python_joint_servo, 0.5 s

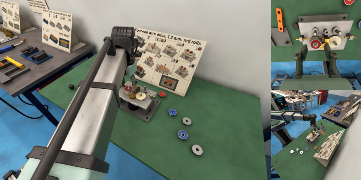R joints -22 97 113 113 0 -97 22, 683 254 136, 0 0 -100, 0 -100 0, 54. Torso joints 650. Base. Camera 343 -3 546, 58 37 -72, 52 -85 -2
arm.servo_j([-0.382, 1.694, 0.113, 0.113, 0.000, -1.689, 0.383])
arm.gripper.move(0.054)
torso.move(0.650)
base.move(0.000, 0.000, 0.000)

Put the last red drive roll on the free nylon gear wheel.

arm.servo_j([-0.275, 1.729, 0.135, 0.135, 0.000, -1.729, 0.150])
